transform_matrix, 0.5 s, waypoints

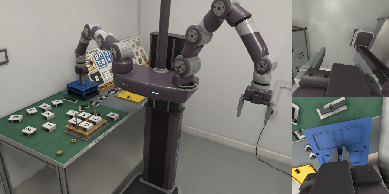R -130 -665 105, 0 1 -100, -10 -100 -1, 14. L 172 527 324, 0 0 -100, 0 -100 0, 94. Base. Camera 1167 547 817, -80 -42 -43, -48 88 4
right matrix: 0.995 -0.098 0.004 -0.130 -0.098 -0.995 0.008 -0.665 0.003 -0.008 -1.000 0.105; gripper: 0.014
left matrix: 1.000 0.000 0.001 0.172 0.000 -1.000 0.000 0.527 0.001 0.000 -1.000 0.324; gripper: 0.094
base: 0.000 0.000 0.000

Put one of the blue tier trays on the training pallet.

right matrix: 0.995 -0.098 0.003 -0.127 -0.098 -0.995 0.007 -0.663 0.002 -0.007 -1.000 0.151; gripper: 0.000
left matrix: 1.000 0.000 0.000 0.172 0.000 -1.000 -0.001 0.527 0.000 0.001 -1.000 0.324
